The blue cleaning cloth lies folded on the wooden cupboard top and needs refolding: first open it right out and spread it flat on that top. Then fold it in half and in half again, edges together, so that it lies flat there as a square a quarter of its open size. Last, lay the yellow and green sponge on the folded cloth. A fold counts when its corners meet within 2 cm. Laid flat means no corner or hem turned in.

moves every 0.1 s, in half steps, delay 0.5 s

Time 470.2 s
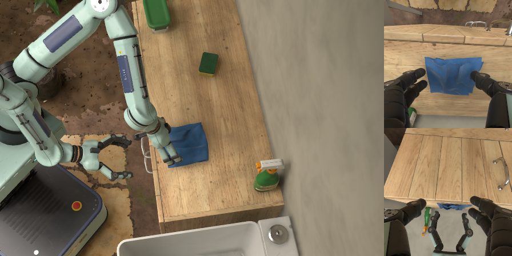C564 R447914423584553514483500599099t500438677i515560678m485560678e358796433 L488907434532595506473503596101t500563677i515439678m485439678e440791499

L501526498t500492500i500507500m500508500
L498526499t500499500i500501500m500501500e511524504
L500518500m500498500
L500510500t500504500
hold
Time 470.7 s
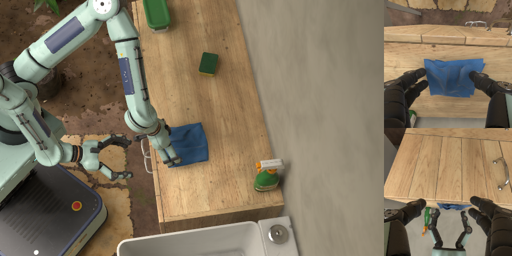C564 R447914423584553514483500599099t500438677i515560678m485560678e358796433 L488910434531595506474502596096t500560677i515441678m485442678e442794498

Lt500502500i500498500
Lt500502500
Lt500502500
Lt500502500i500497500
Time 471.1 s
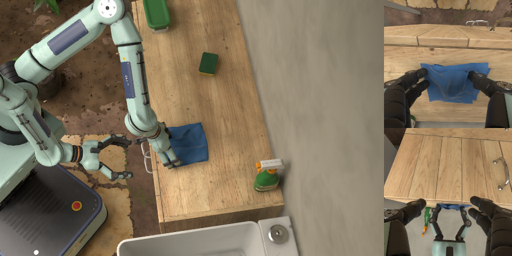C564 R447914423584553514483500599099t500438677i515560678m485560678e358796433 L488915434532594506474502597091t500557677i515444678m485444678e444798499

Lt500500499i500499500m500501500
L499502502t500499500
Lt500497500i500503500m500503500
L499502504t500489500i500509500m500509500
L498502506t500480498i500517499m500516499
L498502508499498502500t500469495i500526497m500524497
L498502508i500522497m500520497
L500500506500498500500t500486498i500516499m500514499
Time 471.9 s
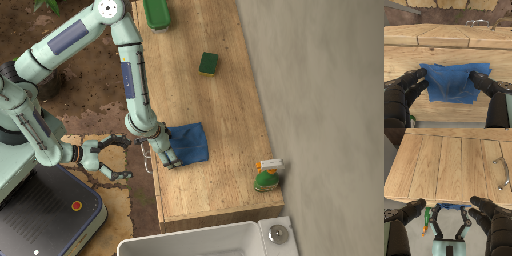C564 R447914423584553514483500599099t500438677i515560678m485560678e358797433 L488915434532594506474503597093t500558676i515443678m485443678e444798499

L501498504t500496500m500507500
L499498504t500504502i500500501m500500501
L499500504t500515504i500488502m500489502
Lt500522503i500481502m500481502
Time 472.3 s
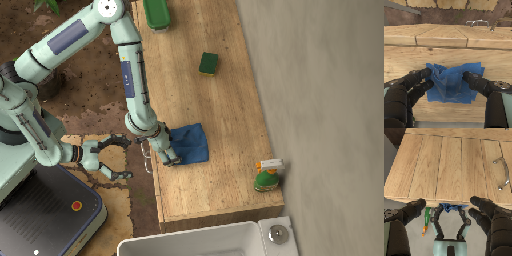C564 R447914423584553514483500599099t500438677i515560678m485560678e358797433 L488915435532595506474503596047t500533673i515463676m485463676e443798500

Lt500519502i500482501m500483501
Lt500514501i500485501m500490501
Lt500509501i500489501
hold
